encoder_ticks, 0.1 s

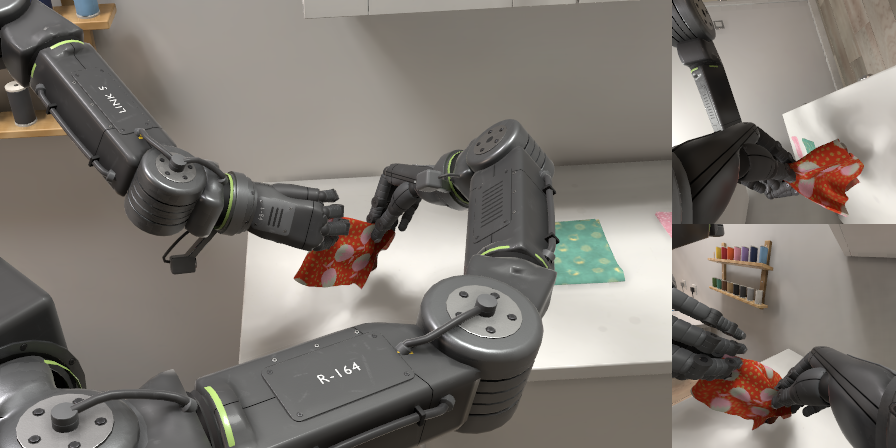R joints 81 22 -81 57 130 -67 -35, 581 -13 970, -41 33 -85, 41 90 15, 0, tips 12 34 106, 17 44 106, 3 42 107, -10 39 102, -24 40 92. L joints 108 28 -118 127 17 -57 35, 515 -1 1001, 83 16 -53, -19 98 0, 0, tips 12 -36 105, 21 -44 106, 3 -45 106, -10 -38 103, -23 -39 92. Torso joints 695. Camera -63 -586 1606, 57 57 -59, 68 -73 -4
2964,2301,1122,2694,3531,1287,1652,0,12,34,106,17,44,106,3,42,107,-10,39,102,-24,40,92,3277,2371,703,3489,2236,1402,2445,0,12,-36,105,21,-44,106,3,-45,106,-10,-38,103,-23,-39,92,695

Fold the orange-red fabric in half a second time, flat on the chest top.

2981,2331,1088,2766,3487,1337,1727,0,14,53,100,16,32,102,4,36,103,-10,38,102,-23,41,92,3285,2366,726,3469,2340,1405,2465,0,15,-57,97,17,-33,102,4,-37,103,-10,-39,102,-23,-39,92,695
